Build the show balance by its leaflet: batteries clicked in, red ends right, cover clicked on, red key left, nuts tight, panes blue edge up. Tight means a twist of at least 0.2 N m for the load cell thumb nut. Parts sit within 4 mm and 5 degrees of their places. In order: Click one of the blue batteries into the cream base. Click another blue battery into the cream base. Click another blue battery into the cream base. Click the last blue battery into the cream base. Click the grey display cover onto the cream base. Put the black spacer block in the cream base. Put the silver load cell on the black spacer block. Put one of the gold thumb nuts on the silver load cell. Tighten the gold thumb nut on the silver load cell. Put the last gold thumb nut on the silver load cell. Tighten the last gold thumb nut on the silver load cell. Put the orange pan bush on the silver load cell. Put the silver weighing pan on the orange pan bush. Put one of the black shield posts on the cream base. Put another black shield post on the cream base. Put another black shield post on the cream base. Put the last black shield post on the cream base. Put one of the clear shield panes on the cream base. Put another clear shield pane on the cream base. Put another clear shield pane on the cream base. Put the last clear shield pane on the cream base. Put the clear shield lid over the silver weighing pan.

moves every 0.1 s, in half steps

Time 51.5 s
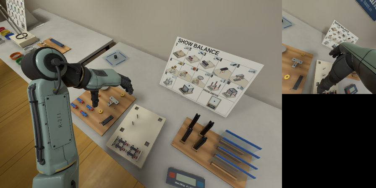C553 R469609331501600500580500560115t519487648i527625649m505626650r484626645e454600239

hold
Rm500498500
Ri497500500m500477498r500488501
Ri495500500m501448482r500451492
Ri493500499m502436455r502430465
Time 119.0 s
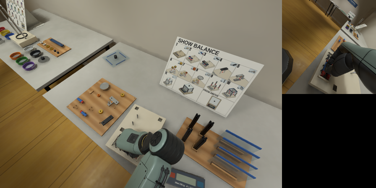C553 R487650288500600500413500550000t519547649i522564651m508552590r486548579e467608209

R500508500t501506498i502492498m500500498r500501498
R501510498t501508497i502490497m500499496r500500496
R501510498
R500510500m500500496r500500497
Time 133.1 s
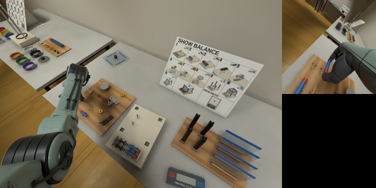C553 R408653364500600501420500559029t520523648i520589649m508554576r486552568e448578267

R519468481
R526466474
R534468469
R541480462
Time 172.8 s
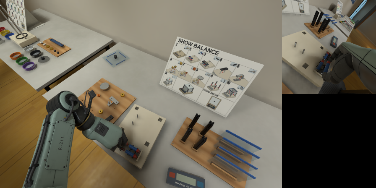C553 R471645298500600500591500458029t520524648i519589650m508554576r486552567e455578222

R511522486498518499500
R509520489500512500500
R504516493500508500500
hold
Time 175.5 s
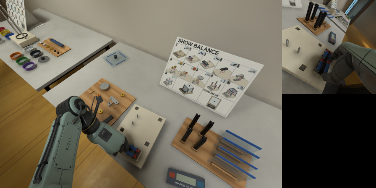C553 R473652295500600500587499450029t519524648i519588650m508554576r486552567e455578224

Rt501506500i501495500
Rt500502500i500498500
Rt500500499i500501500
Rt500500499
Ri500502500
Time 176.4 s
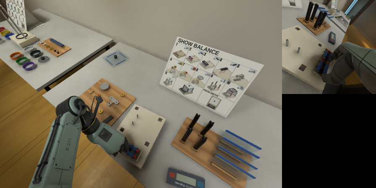C553 R473652295500600500587499450034t519519648i519591649m508554576r486552567e455578224

Rt500499500
Ri499507500
Ri500507500
hold
R503500499i500507500
R503498499i499508501
R503496499
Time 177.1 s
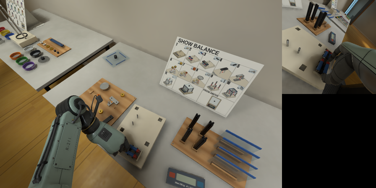C553 R473651296500600500587499450036t519519648i520593649m508554576r486552567e455578224

R501496498
R502494497
R502490497
R500488500i500497500m500499505r500498505
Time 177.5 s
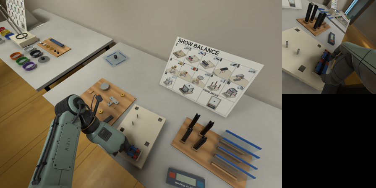C553 R473649295500600500587499450039t519519648i519599650m508554576r486552568e455578223

R500490500t501499501i501495500m500498509r500499506
R500492500m500498509r500499506
R500492500m500500507r500499506
Rm500501505r500498505
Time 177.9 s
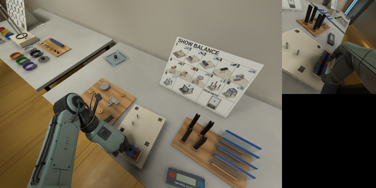C553 R473648295500600500587499450037t519518649i520595650m508552587r486550576e455578223

Rr500498505
hold
Rm500500501
Rt500502500i500498500
R499500502t500505500i500495500
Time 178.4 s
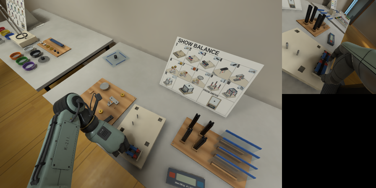C553 R473648295500600499587499450037t519518649i520594650m508553589r486548580e455578223

R497500501i500495500
R497500501t500505500i500494500
R496500502t500504500i500494500
Rt500504500i500494500
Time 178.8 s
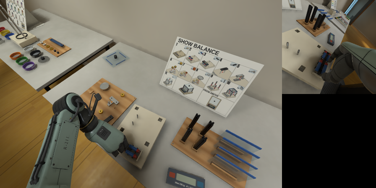C553 R472648296500600499587499450027t520524649i520588650m508553590r486548580e455578223

R499502502t500505500i500494500
R497502501t500505500i501494500
R496500502t500505500i501494500
R496500502t500505500i501494500
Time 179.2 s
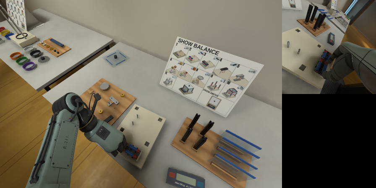C553 R472648296500600499587499450018t520529649i521580650m508553590r486548580e455578224

Rt500506500i500494500
R499500502t500506500i500494500
Rt499506500i500494500
Rt500506500i501494500
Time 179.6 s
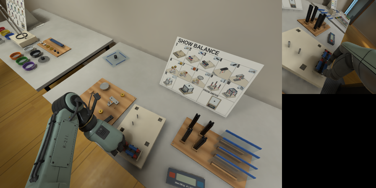C553 R471648296500600500587499450008t520536649i521573651m508553590r486548580e455577224

Rt500506500i501494500
Rt500506500i501494500
R500502500t500506500i501494500
R500504500t500506499i501494499
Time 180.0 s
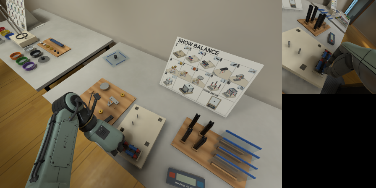C553 R471648296500600499587499450000t520543649i522566651m508553590r486548580e455577224

R500504500t500506499i500496499
R500506500t500503499i500497499
R500506500t500505498i500494498m500500498r500501498
R501506498t500507498i501492498m500499496r500500496
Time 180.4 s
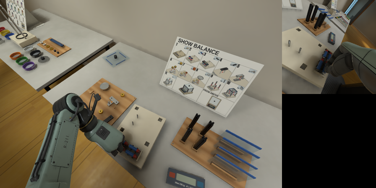C553 R471649296500600500587499450000t520547649i522563650m508553589r486548579e454577225

R501506498t500506498i501493498
R500506500t501507498m500500496r500500496
R500508500i501493498m500500496r500500497
R498510499t501508498m500500496r500500497
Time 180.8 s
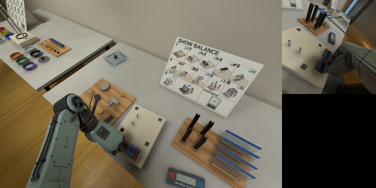C553 R471650296501600500587499450000t519547649i523561650m508552584r486549574e454577225

R498510499m500500496r500501497
R500510500i501496499m500500496r500501497
R501510498t500506498i500498499m500501499r500502498
R501512498t501507498i501497499m500501502r500500501
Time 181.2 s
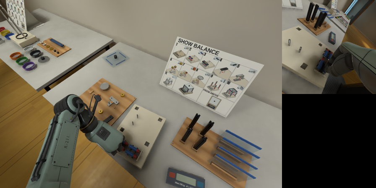C553 R471651297501600500587499450000t519547649i523561650m508552579r486550571e454577225

R501514498499500502500t501510497i501493497m500501501r500500501
R501516498m500501498r500501499
R501518498m500500497r500501497
R499520497i501492498m500500497
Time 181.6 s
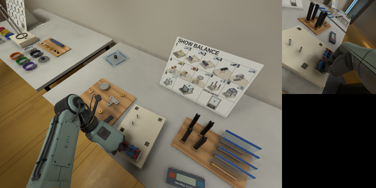C553 R471651297500600500587500450000t519548648i522562650m508554579r486551570e455577225

R500522496m500500497r500501498
R502500501500500500500
Rr500501499
hold
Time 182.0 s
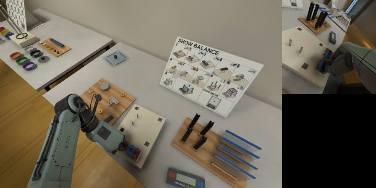C553 R471651297500600500587500450000t519548648i522562650m508554576r486552568e455577225

hold
hold
hold
R503492499498496499500t501506498i501494498
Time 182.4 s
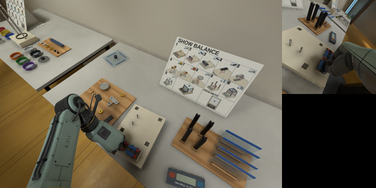C553 R471651297500600500587500450000t519548648i522562650m508554576r486552568e455577225

R507482497498492499500t501492501i499509501m500499505r500498504
R510474495500488500500t501473501i498526502m500501508r500497508
R514470493500484500500t501468501i497537500m500501510r500500508
R524472489498478499500t500471499i498528499m500500509r500499507
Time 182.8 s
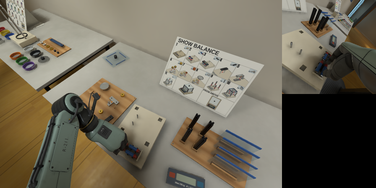C553 R474646296500600499591500458024t520526650i520585652m508554584r486550575e455578221

R531476484500472500500i499517498m500498505r500499505
R539488480500468500500i500506499m500499503
R543496478501466498500
R545500479501466498500
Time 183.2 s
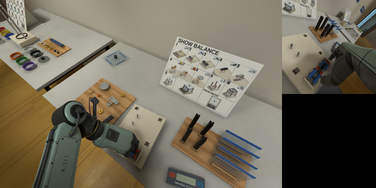C553 R482642292500600499598500481047t520511648i520601650m508552589r487549580e458580209

R545502479501468498500
R545502479501468498500
R545502479501468498500
R545502479501468498500
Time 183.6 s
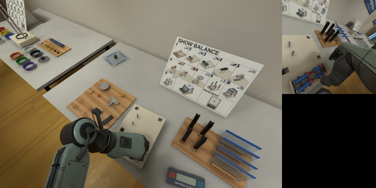C553 R492643287500600499600500506047t520510648i520601650m508553590r487549580e458581196

R543500478501466498500
R543500478501466498500
R545502479503468499500
R545502479502468501500
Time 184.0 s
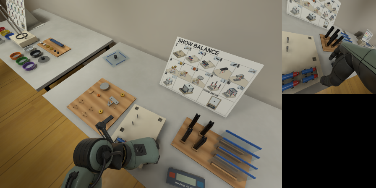C553 R502643283500600499595500531047t520510648i520601650m508553590r487549580e456580186

R545502479501468498500
R545502479501466498500
R545500479501466498500
R545500479501468498500
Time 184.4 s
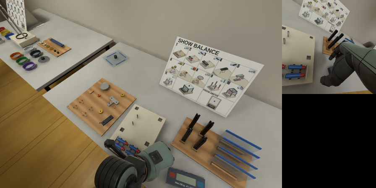C553 R512643278500600499584500555047t520510648i520601650m508553590r487549580e451580181

R543500480501470498500
R542500482500470500500
R541500481500470500500
R543500480501468498500
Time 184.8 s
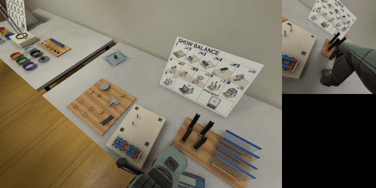C553 R521643274500600500568500573047t520510648i520601650m508553590r487549580e447580185

R545502479501468498500
R543502478500468500500
R545502479500468500500
R545508479498470499500
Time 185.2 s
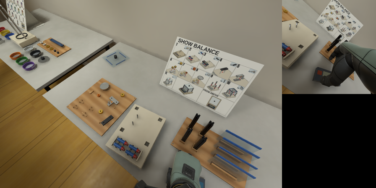C553 R531643269500600501548499588047t520510648i520601650m508553590r487549580e450581191

R545518479498474499500
R539524480500478500500
R532526483500484500500
R526522486498490499500
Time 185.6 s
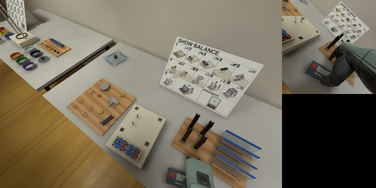C553 R540648265501600501532499595047t520510648i520601650m508553590r487549580e457581197

R518516490498494499500
R510510495500496500500
R504504498
hold
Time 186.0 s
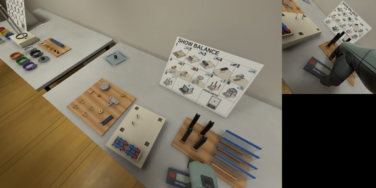C553 R542651263501600501529499596047t520510648i520601650m508553590r487549580e460581198

hold
R500504500
R500510500
R500516500
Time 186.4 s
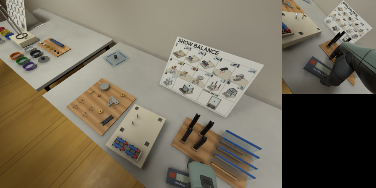C553 R542652263501600501529499596047t520510648i520601650m508553590r487549580e460581198

R500520500
R500526500498500499500
R502528501
R500530500
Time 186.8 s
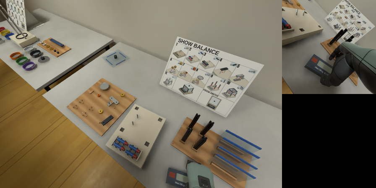C553 R542656263501600500529500596047t520510648i520601650m508553590r487549580e462581199

R500530500
R500526500
R500522500
R500516500
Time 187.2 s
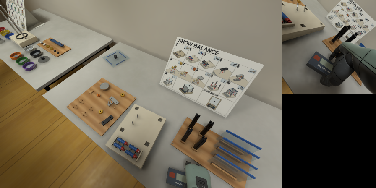C553 R543663263501600500529500596047t520510648i520601650m508553590r487549580e463581199

R500510500
hold
R500502500
hold
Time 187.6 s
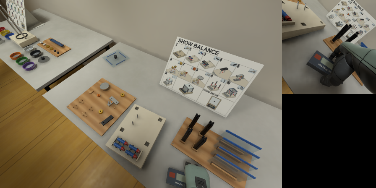C553 R543665263501600500529500596047t520510648i520601650m508553590r487549580e463581200

hold
Rt500504500i500498500
Rt500508500i500495500
hold
Rt500505500i500495500
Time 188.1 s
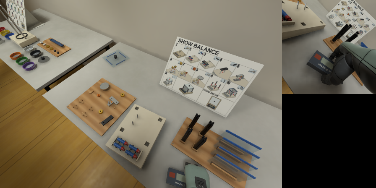C553 R543665264501600500529500596039t520517648i520597650m508553590r487549580e463581200

Rt500504500i500495500
Rt500504500i500495500
Ri500495500
Rt500502500i500497500
Rt501509499i501490499m500500497r500500497
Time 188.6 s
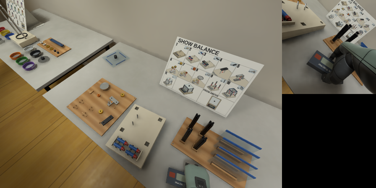C553 R543665264501600500529500596034t519520648i519593650m508553589r487549580e463581200

Rt501516498i502483497m500499496r500500496
Rt501519497i502481496
Rt501520497i502480497m500500496r500500497
Ri502481497m500500496r500500497
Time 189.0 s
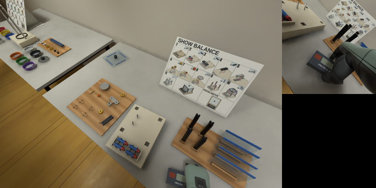C553 R543665263501600500529500596032t519520649i519591650m508552584r487549575e463581200

Rt501521497m500500496r500500497
Rm500500496r500501497
Rm500500496r500501497
hold
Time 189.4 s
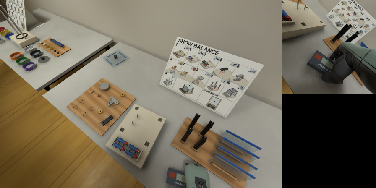C553 R543665263501600500529500596032t519521649i519591650m508552579r486550571e463581200

Rm500501497r500501497
hold
R500498500
R500494500m500501499r500501498
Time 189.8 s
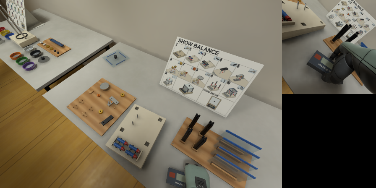C553 R543665263501600500529500596032t519521649i519591650m508553577r486550569e463581200

R500490500
R501484498
R499478497
R500472500
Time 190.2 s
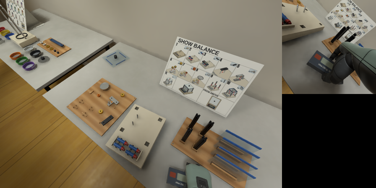C553 R543660263501600500529500596033t519521649i519591650m508554576r486551567e462581199

R500468500
R500466500
R500468500
R500472500
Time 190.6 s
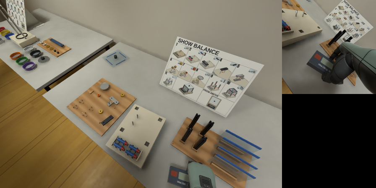C553 R543654263501600500529500596033t519521649i519591650m508554576r486551567e461581198

R500476500
R500486500
hold
hold
hold
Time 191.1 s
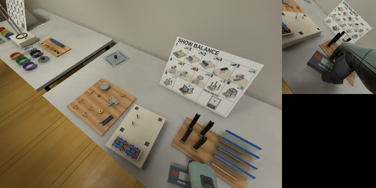C553 R542651263501600500529500596033t519521649i519591650m508554576r486551567e460581198

R495492504
R486486507
R478478512
R471474515
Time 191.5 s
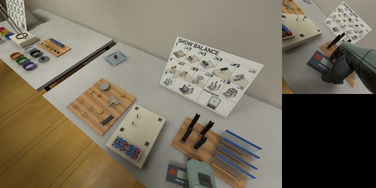C553 R541649264501600500529500596033t519521649i519591650m508554576r486551567e458581197

R459474519
R452478524499502502500
R444488528499506502500
R443496530502508501500
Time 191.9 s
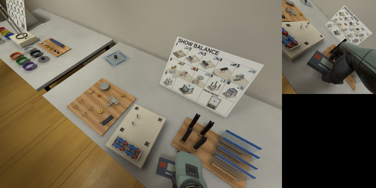C553 R530643270501600499531501595033t519521649i519591650m508554576r486551567e452581193

R440502531502506501500
R440502531502506501500
R441500529502508501500
R443500530502508501500
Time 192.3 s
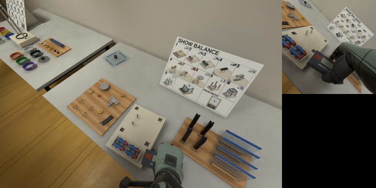C553 R516644277501600499537500593033t519521649i519591650m508554576r486551567e448580187

R441500529502506501500
R441500529500506500500
R441500529500508500500
R442500532502508501500
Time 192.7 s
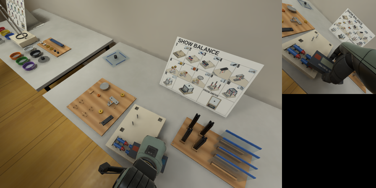C553 R503644283501600499542501591033t519521649i519591650m508554576r486551567e449579182

R442500532502506501500
R442502532502506501500
R443502530502506501500
R444504528502506501500
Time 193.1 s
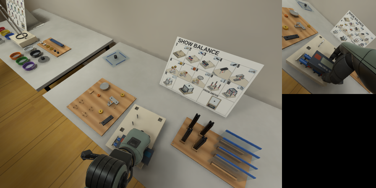C553 R490644290501600500547500588033t519521649i519591650m508554576r486551567e453580180

R454512523501506503500
R468518517
R479518510
R487518506
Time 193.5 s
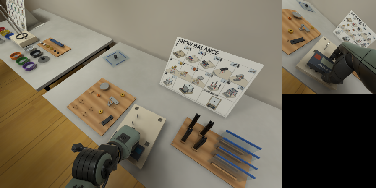C553 R482647294500600500549500587033t519521649i519591650m508554576r486551567e456580182

hold
R499502502
hold
R500500500
Rt501523495i503477495
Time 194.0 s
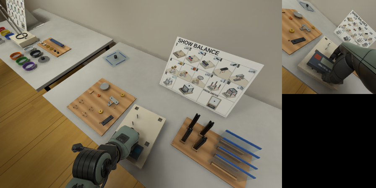C553 R482649295500600500549500587033t519521649i519591650m508554576r486551567e456580182

R500502500t501528494i504473494
R500506500t501529493i504472493
R500508500t502529493
R500508500
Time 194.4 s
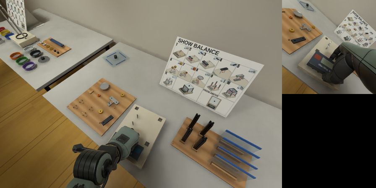C553 R482650295500600500549500587032t519521649i519591650m508554576r486551567e456580183

R500508500
R498506499
R500506500
R500506500
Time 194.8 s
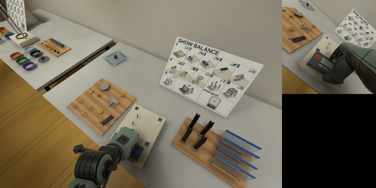C553 R482652294500600500549500587032t519522649i519591650m508554576r486551567e456580183

R500504500
R500504500
R500506500
R500506500
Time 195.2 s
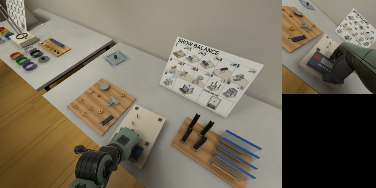C553 R482653294500600500549500587032t519521649i519591650m508554576r486551567e456580183

R500504500
R500504500
R500506500
R500506500
